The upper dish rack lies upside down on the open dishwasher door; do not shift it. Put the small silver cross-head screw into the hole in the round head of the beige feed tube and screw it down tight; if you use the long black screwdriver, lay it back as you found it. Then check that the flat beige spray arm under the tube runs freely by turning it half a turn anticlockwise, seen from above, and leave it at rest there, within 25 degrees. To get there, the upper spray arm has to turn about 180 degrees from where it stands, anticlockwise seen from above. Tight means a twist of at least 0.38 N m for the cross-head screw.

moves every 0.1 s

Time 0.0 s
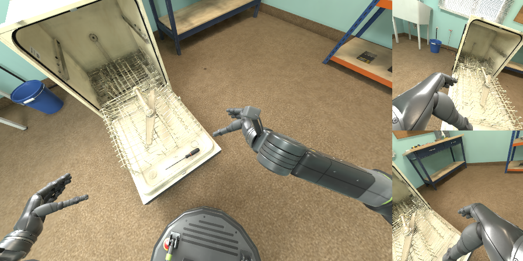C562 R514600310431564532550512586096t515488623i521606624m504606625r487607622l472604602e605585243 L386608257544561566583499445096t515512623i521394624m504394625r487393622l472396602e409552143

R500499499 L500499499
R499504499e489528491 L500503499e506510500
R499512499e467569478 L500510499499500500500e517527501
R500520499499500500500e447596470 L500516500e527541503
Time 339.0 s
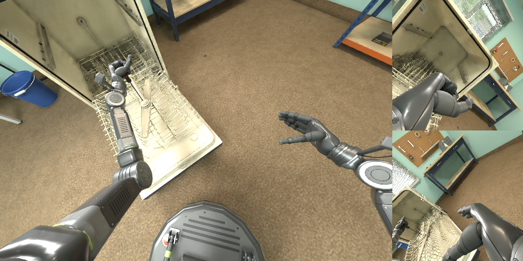C565 R561605297407524527531515594096t515488623i521606624m504606625r487607622l472604602e607598182 L412592382548503587587509452000t541471622i520468581m506467580r491469583l480466582e435609256

L485495507500462500500
L485498505500459499500
L487501503499457499500e566443538
L488501501499458500500e535449534
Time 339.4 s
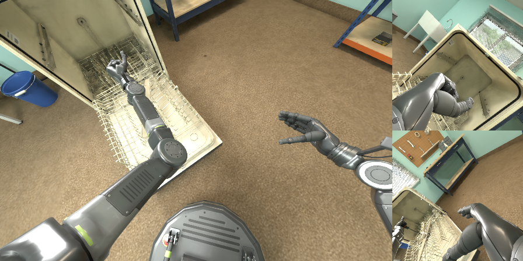C565 R561605297407524527531515594096t515488623i521606624m504606625r487607622l472604602e606598182 L402591384493502600599509507000t541471622i520468581m506466580r491469583l480466582e467594269

L488501498498461499500e506463529
L488500497499466499500e485476526
L489500496499468498500e469479528
L492500497499477499500
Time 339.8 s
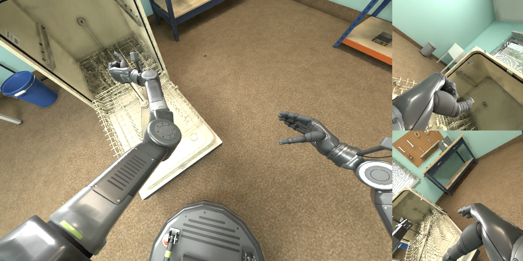C565 R561605296407524527531515594096t515488623i521606624m504606625r487607622l472604602e606598182 L395592381448503585585508552000t541471622i520468581m506467580r491469583l480466582e465583279

L496499498
hold
hold
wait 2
L499499500
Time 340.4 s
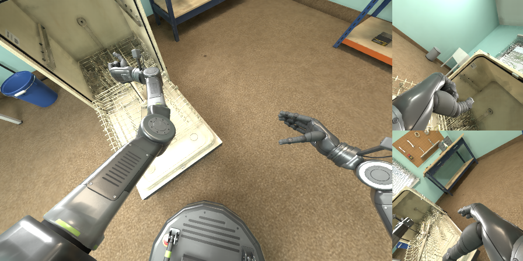C565 R561605297407524527531515594096t515488623i521606624m504606625r487607622l472604602e606598182 L395592381444503583583508555000t541471622i520468581m506466580r491469583l480466582e461580282

L498499500
hold
hold
hold
Lt485500501i499499495m500501492r500502492l503503492
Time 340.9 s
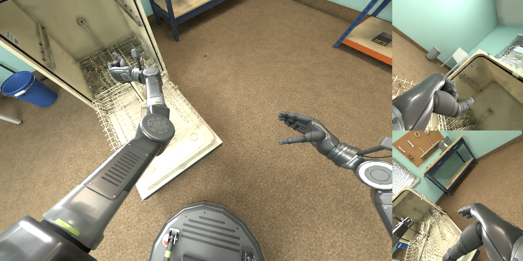C565 R561605297407524527531515594096t515488623i521606624m504606625r487607622l472604602e606598182 L394592382444503583583508555000t541471622i520468581m506467580r491469583l480466582e460580282

Lt484499501r500504489l503504491
Lt485499501i500499495m500500493r500503490l503504491
Li500499496m499498495r500500493l502502492
Li500498496m499498495r500499495l502501493
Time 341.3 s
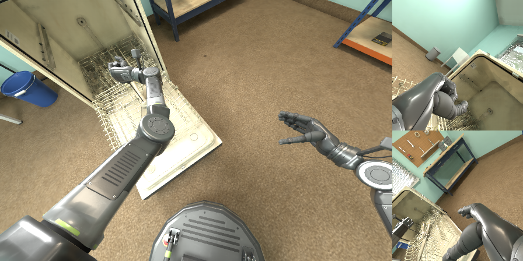C565 R561605297407524527531515594096t515488623i521606624m504606625r487607622l472604602e606598182 L394592382444503583583508555000t523470623i519467575m506467572r492473571l481471572e460580282

Li500498496m499498495r499498496l502501492
Li501498497m499498495r499498496l503501492
Li501498497r499497497l503500492
Lt501502500i500498497r499497497l503499493
